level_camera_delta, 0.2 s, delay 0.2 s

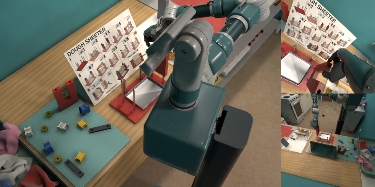R 61 999 1024, 11 99 -11, -75 16 64, 18, tips 15 22 124, 15 66 125, 6 45 62, -10 43 56, -22 41 51. Base. Camera 1220, 0 80 60, 100 0 0

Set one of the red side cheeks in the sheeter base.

R500511500500500500485t505539484i507464482r500500500l501499500 B500500500
